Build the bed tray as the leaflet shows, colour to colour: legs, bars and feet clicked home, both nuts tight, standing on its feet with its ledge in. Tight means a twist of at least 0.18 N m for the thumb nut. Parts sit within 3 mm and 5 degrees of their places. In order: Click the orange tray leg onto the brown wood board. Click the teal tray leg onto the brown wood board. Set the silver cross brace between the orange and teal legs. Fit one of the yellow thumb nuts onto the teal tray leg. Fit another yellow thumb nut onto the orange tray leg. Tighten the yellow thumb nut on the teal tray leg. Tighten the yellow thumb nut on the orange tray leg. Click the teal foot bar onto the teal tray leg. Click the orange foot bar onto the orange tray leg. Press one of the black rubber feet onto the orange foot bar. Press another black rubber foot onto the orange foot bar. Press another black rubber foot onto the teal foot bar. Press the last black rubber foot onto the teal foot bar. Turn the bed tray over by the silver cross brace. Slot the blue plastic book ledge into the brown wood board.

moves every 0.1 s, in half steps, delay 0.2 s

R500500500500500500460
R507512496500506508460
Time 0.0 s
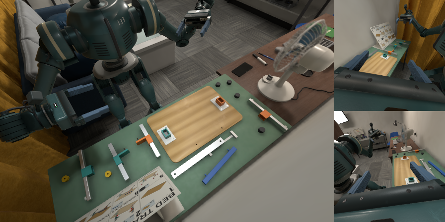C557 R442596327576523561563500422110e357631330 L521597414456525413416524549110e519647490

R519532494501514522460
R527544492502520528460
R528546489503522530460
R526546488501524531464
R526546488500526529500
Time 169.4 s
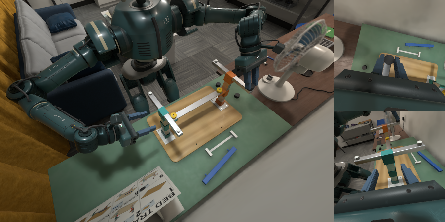C557 R479626321578537550553501415062e374599334 L580618353526588460416500446027e597592439

L500500500
hold
L500498500
L495478507
L491454512
L489444517
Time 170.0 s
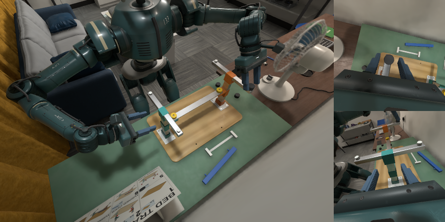C557 R479626321578537550553501415062e374599334 L580618353526588460416500446051e597591439

L491446514
L496466509
L498490502
hold
hold
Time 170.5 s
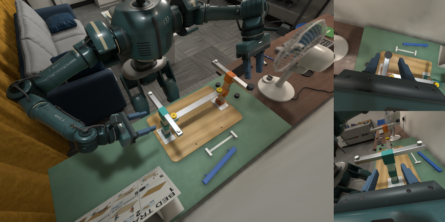C557 R479626321578537550553501415062e374599334 L578606356526588460416500446051e597587439

L500500500 B499500500
B490499500
B476499501
B463499502
B459499503
B466499502
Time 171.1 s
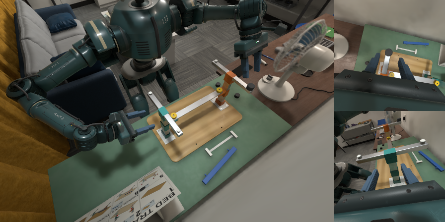C557 R476626326578537550553501415062e369599341 L574606362526588460416500446051e592587446

B482499501
hold
hold
hold
hold
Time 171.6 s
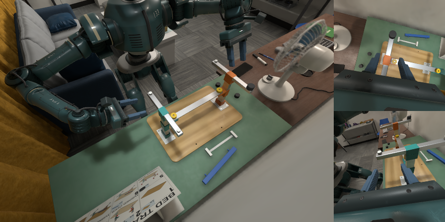C557 R469626336578537550554501416062e364599349 L568606372526588460416500445051e586587455

hold
hold
L518512541503492503500
L535528580508486506500
L539548590508486506500
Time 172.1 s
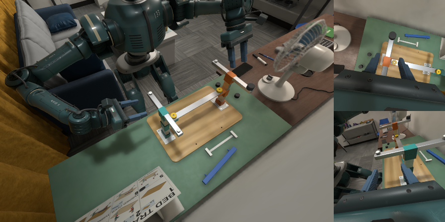C557 R470626336578537550554501416062e364599349 L568606373526588460417500445051e587588457

L534568578506488507500
L530580571505490505500
L530584567505490505500
L529586563505490505500
L526590560505492503500
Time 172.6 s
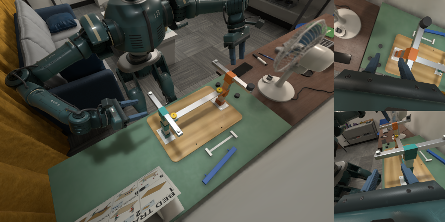C557 R470626336578537550554501416062e364599349 L578623395526591468424499435051e587595482

L523592554505492503500
L522594552505490503500
L521598547503490503500
L518594541503492503500
L512566528502494502500
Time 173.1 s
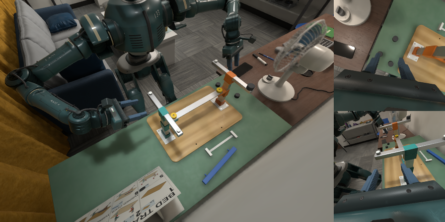C557 R470626336578537550554501416062e364599349 L585651412526593475431500428051e582597500

L507538515
L501516506
hold
hold
hold
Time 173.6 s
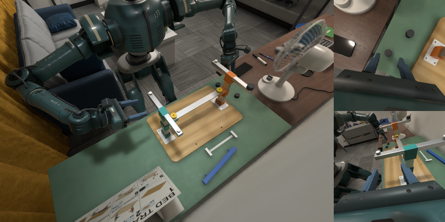C557 R470626336578537550554501416062e364599349 L587661417526594477433500426051e581598503

hold
hold
hold
L502500498
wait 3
L507524496500500502500
L513548493
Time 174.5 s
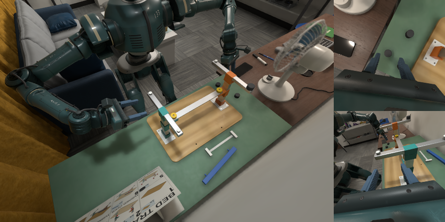C557 R470626336578537550554501416062e364599349 L587661416526594477433500426051e581598503

L513552493
L509544496500498500500
L507536494
L507530494
L503518497
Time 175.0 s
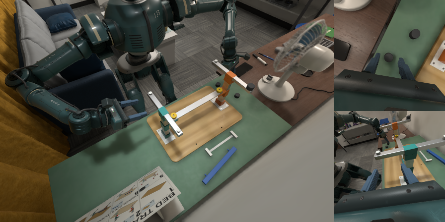C557 R470626336578537550554501416062e364599349 L589672415525594477433500425051e582601499

hold
hold
L500500500500500500460
L500500500500500500460
L500500500500500500460
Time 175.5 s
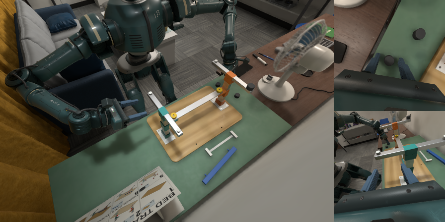C557 R470626336578537550554501416062e364599349 L590675414525594477433500425051e582602498

L500500500500500500461
hold
L500500500
hold
hold
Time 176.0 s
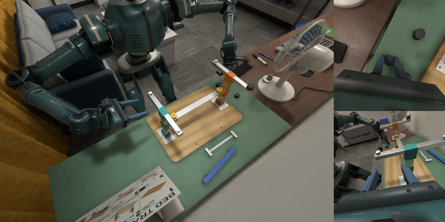C557 R470626336578537550554501416062e364599349 L590675414525594477433500425026e582602498

L500468500
L498434500500502500500
L489416498500506500500
L482410494502510500500
L473406490502514500500
L462406488500516502500
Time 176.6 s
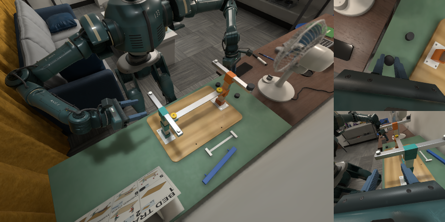C557 R470626336578537550554501416062e364599349 L587656413524594476429500429026e582598501

L456406487500518502500e509484486
L454408486502518500500e512484473
L451410482502518500500e516486463
L447414481500518500500
L443414482500518500500
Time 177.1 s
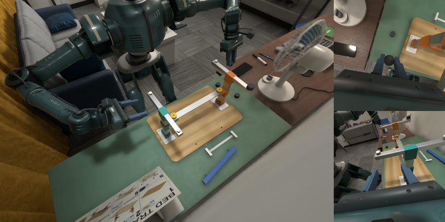C557 R470626336578537550554501416062e364599349 L576632410520594473419500441026e584594495

L438418481500520500500
L433422476500524500500
L429434475500526500500
L434468478500526500500
L447502483500524500500
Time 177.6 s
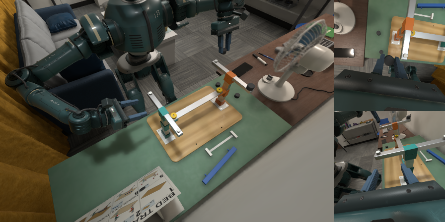C557 R470626336578537550554501416062e364599349 L559611404514594469409500459026e587589478

L471518490498516500500
L491518496
L500510500
hold
hold
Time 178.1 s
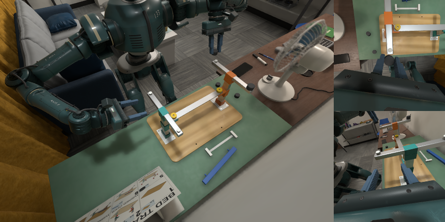C557 R470626336578537550554501416062e364599349 L551613401510594467405500470026e588590474

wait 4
L504504481502500500500
L510508465
L511512467502500502500
L508512480502500500500
L504508491
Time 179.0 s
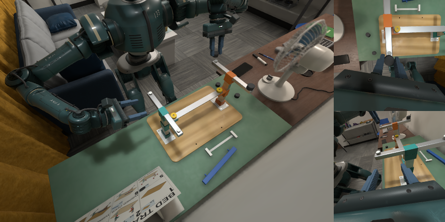C557 R470626336578537550554501416062e364599349 L553614396510595469405500470026e588591469

L501502496500500500500
hold
hold
hold
L498502502
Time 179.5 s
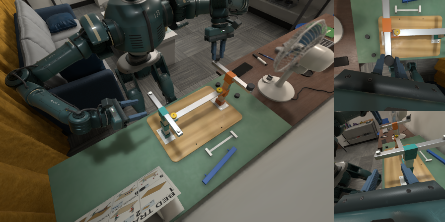C557 R470626336578537550554501416062e364599349 L553615395510595469405500470026e588591468

L498506502
L500510502
L500512500
L500508500
hold
hold
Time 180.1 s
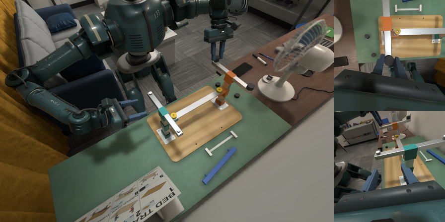C557 R470626336578537550554501416062e364599349 L553617395510594469405500470026e588592469

L502506498
L503504495
L503504497
L504504501
L503502505
L501502506
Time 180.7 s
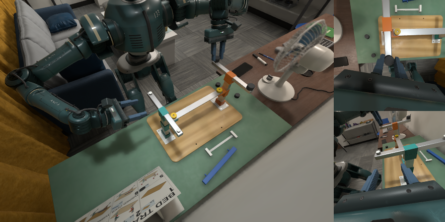C557 R470626336578537550554501416062e364599349 L553617395510595469405500470026e588592469

L497502507
L495502505
L495500503e500490498
L496500501e499492494
L497500497e502498498
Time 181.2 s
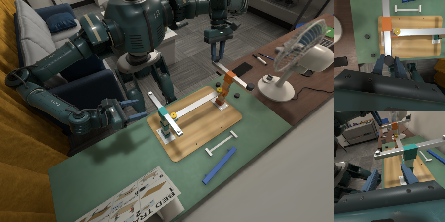C557 R470626336578537550554501416062e364599349 L553617395510594468405500470026e588591469

L499500496e499498494
L502500498
L503500497
L506500501
L505500503
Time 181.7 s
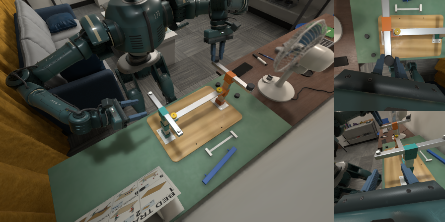C557 R470626336578537550554501416062e364600349 L553617395510595470405500470026e588591469

L502500502
L498502502
hold
hold
hold
